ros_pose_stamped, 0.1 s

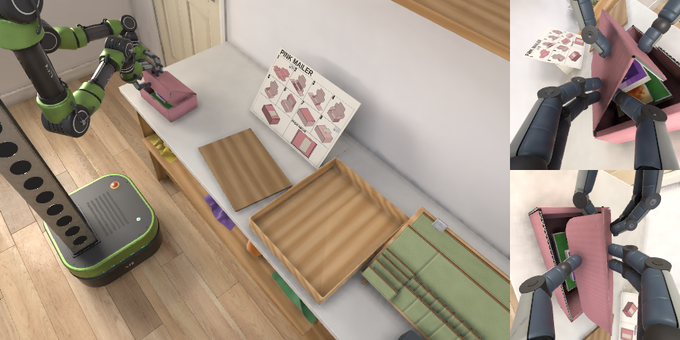R 453 15 131, 68 19 -71, 71 5 70, 34, tips 0 -27 145, 12 25 146, -12 25 146. L 511 56 121, 28 -92 -26, -65 2 -76, 3, tips 0 22 145, 12 0 139, -12 3 145. Base. Camera 9 -1154 1089, 40 45 -80, 77 -63 4
right_pose: {position: {x: 0.4532, y: 0.0145, z: 0.1312}, orientation: {x: 0.610, y: 0.693, z: 0.321, w: 0.210}}
right_gripper: {position: 0.0344}
right_thumb: {thumb_x: 0.0000, thumb_y: -0.0266, thumb_z: 0.1450}
right_index: {index_x: 0.0115, index_y: 0.0245, index_z: 0.1459}
right_middle: {middle_x: -0.0115, middle_y: 0.0253, middle_z: 0.1459}
left_pose: {position: {x: 0.5111, y: 0.0555, z: 0.1212}, orientation: {x: 0.365, y: -0.704, z: 0.598, w: 0.112}}
left_gripper: {position: 0.0035}
left_thumb: {thumb_x: 0.0000, thumb_y: 0.0219, thumb_z: 0.1447}
left_index: {index_x: 0.0115, index_y: 0.0000, index_z: 0.1394}
left_middle: {middle_x: -0.0115, middle_y: 0.0027, middle_z: 0.1446}
base: {forward: 0.0000, left: 0.0000, turn_left: 0.000}

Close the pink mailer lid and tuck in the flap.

right_pose: {position: {x: 0.4421, y: 0.0080, z: 0.1360}, orientation: {x: 0.595, y: 0.727, z: 0.298, w: 0.170}}
right_gripper: {position: 0.0184}
right_thumb: {thumb_x: 0.0000, thumb_y: -0.0218, thumb_z: 0.1441}
right_index: {index_x: 0.0115, index_y: 0.0204, index_z: 0.1454}
right_middle: {middle_x: -0.0115, middle_y: 0.0206, middle_z: 0.1454}
left_pose: {position: {x: 0.5086, y: 0.0638, z: 0.1225}, orientation: {x: 0.366, y: -0.703, z: 0.599, w: 0.115}}
left_gripper: {position: 0.0059}
left_thumb: {thumb_x: 0.0000, thumb_y: 0.0239, thumb_z: 0.1447}
left_index: {index_x: 0.0115, index_y: -0.0021, index_z: 0.1394}
left_middle: {middle_x: -0.0115, middle_y: 0.0007, middle_z: 0.1446}
base: {forward: 0.0000, left: -0.0001, turn_left: 0.000}
